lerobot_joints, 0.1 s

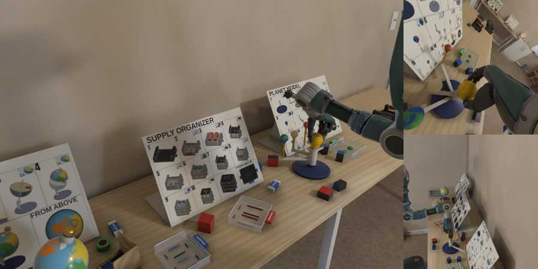R joints -4 12 19 100 -25 -100 87, 340 -442 153, 1 0 -100, -35 -94 0, 44, tips 12 18 124, 24 78 125, 6 78 125, -10 43 56, -22 41 51. Torso joints 903. Base. Camera 66 713 709, 52 -73 -44, -82 -57 -2
{"j1.pos": -3.7, "j2.pos": 11.7, "j3.pos": 19.4, "j4.pos": 100.1, "j5.pos": -25.3, "j6.pos": -100.1, "j7.pos": 87.2, "grip.pos": 46, "thumb_x.pos": 11.8, "thumb_y.pos": 18.3, "thumb_z.pos": 124.1, "index_x.pos": 23.8, "index_y.pos": 77.6, "index_z.pos": 125.5, "middle_x.pos": 6.1, "middle_y.pos": 77.5, "middle_z.pos": 125.1, "ring_x.pos": -10.2, "ring_y.pos": 42.9, "ring_z.pos": 56.1, "little_x.pos": -21.8, "little_y.pos": 41.4, "little_z.pos": 50.7, "t1.pos": 903.1, "forward.pos": 0.0, "left.pos": 0.0, "turn_left.pos": 0.0}

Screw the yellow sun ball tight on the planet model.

{"j1.pos": 2.6, "j2.pos": 9.6, "j3.pos": 21.9, "j4.pos": 94.4, "j5.pos": -29.3, "j6.pos": -107.0, "j7.pos": 95.3, "grip.pos": 30, "thumb_x.pos": 19.8, "thumb_y.pos": 38.2, "thumb_z.pos": 120.2, "index_x.pos": 22.7, "index_y.pos": 67.7, "index_z.pos": 124.0, "middle_x.pos": 6.2, "middle_y.pos": 68.4, "middle_z.pos": 122.7, "ring_x.pos": -10.5, "ring_y.pos": 42.5, "ring_z.pos": 55.8, "little_x.pos": -21.4, "little_y.pos": 41.4, "little_z.pos": 50.7, "t1.pos": 903.1, "forward.pos": 0.1, "left.pos": -0.1, "turn_left.pos": 0.0}
